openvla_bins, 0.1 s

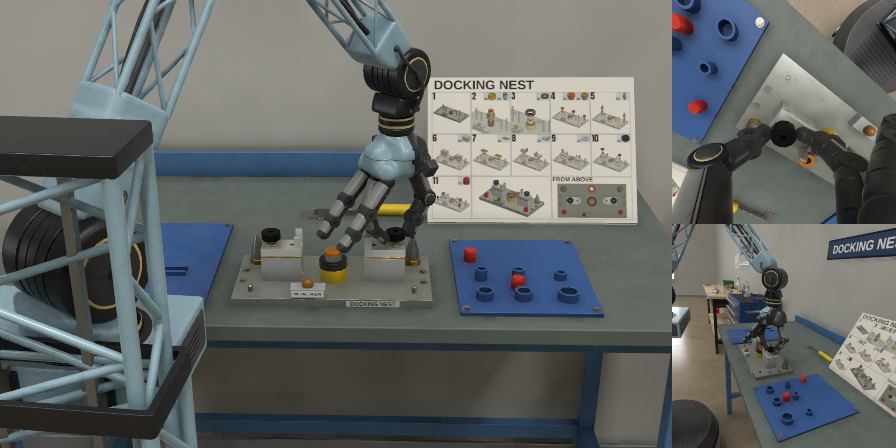R 102 8 1599, 2 92 39, -86 21 -46, 29, tips 0 -28 176, 30 121 161, 0 25 178, -30 124 158. Base. Camera 750, -1 -92 -40

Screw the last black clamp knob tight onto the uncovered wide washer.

128 128 128 128 154 139 21 128 129 128 128 125 130 128 126 127 128 127 129 128 128 128
